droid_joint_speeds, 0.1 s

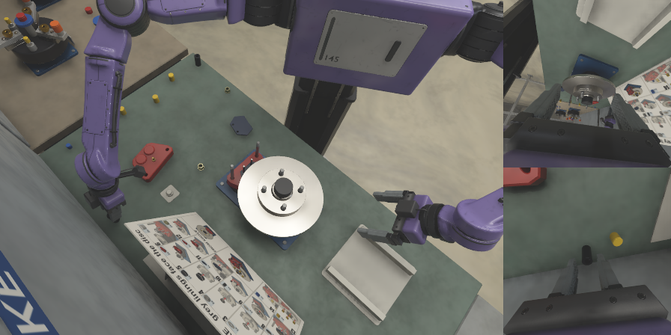R joints 103 72 43 80 -77 -53 60, 511 -560 64, 21 -15 -97, 58 82 0, 37. L joints 111 49 51 107 -22 -59 -68, 435 102 199, -22 -60 -77, 94 -34 0, 94. Torso joints 846. Base. Camera 707 -172 888, -44 -4 -90, -18 98 5

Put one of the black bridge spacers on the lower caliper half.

[-0.21, -0.17, 0.00, -0.21, 0.10, 0.21, -0.12, 0.61, 0.00, 0.00, 0.00, 0.00, 0.00, 0.00, 0.00, 0.00, -0.001, 0.000, 0.000, 0.00]
